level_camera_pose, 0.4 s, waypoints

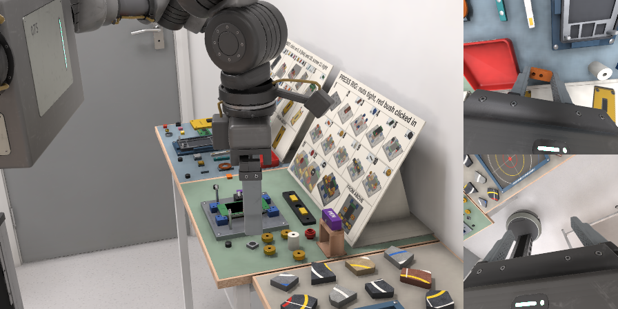R 9 356 694, 0 100 0, -2 0 -100, 110. L 34 667 1697, 0 100 0, 8 0 100, 40. Base. Camera 699, -2 39 92, 100 5 0
R502589423500600500498500400110 L508667674500600500508500600040 B500500500

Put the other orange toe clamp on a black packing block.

L508652669500600500525500597000
